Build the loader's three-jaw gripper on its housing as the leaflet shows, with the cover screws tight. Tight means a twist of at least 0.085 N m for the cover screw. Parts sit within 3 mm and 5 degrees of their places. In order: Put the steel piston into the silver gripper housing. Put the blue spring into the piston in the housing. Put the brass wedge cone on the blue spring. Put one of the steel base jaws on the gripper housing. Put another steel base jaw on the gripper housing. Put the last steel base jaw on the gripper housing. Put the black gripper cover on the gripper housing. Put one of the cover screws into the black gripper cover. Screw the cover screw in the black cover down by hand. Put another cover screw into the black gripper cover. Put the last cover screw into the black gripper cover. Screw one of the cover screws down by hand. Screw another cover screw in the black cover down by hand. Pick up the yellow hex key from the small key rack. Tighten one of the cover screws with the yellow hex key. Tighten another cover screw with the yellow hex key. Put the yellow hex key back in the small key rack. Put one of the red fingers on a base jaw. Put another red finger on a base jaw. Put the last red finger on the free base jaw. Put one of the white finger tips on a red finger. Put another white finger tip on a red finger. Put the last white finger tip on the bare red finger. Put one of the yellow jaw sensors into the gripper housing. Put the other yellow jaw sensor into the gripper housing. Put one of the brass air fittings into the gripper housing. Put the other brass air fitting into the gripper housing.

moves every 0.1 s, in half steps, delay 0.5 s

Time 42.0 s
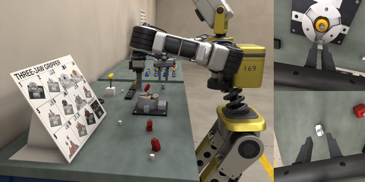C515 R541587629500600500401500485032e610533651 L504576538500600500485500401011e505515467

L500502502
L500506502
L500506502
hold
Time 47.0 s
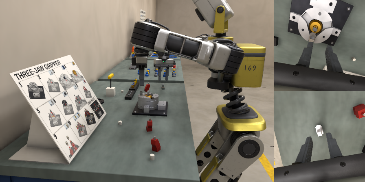C515 R541587629500600500401500485032e610533651 L506570532500600501498501400030e506512460

L504506458500466500500
L504506458500466500500
L504504458500466500500
L504504458498466498500
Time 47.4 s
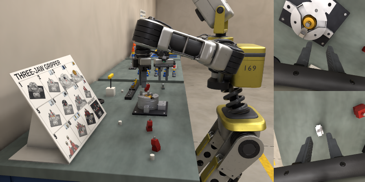C515 R541587629500600500401500485032e610533651 L507571524500600501527501404031e509510452

L504504458498466498505
L504504460500466500500
L504504460500466500500e520496463
L504506460500466500500
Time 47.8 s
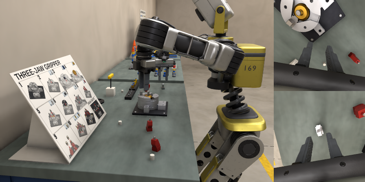C515 R541587629500600500401500485032e610533651 L507572516499600501548501412031e511511445

L504506460498466500500
L502504460498466500500
L502502458500466500503
L505504456500466500500
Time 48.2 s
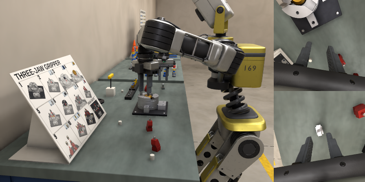C515 R541587629500600500401500485032e610533651 L508573507500600501569501428036e514511436

L504504458500466500496
L504504460500466500500
L504506460498466500500
L504506460498466500500
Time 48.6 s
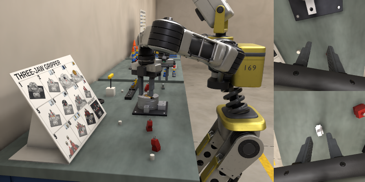C515 R541588629500600500401500485032e610533651 L509574498500600500585500448037e519511428

L504506460500466500500
L504504460500466500500e535508468
L504504460500466500500e535506470
Re500504500 L504502462500468500504
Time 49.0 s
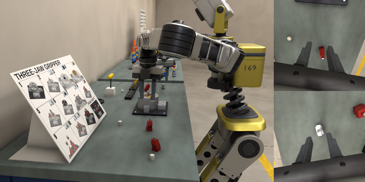C515 R541587629500600500401500485032e610533651 L510575489500600501596500472035e525514419

L502504468500474500500
L500504478498480498500
L500502490498490500497
L501500496500496500500
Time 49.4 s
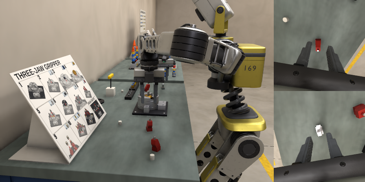C515 R541588629500600500401500485032e610533651 L511576480500600500600500497035e532516412

L500500500
hold
hold
L500500500
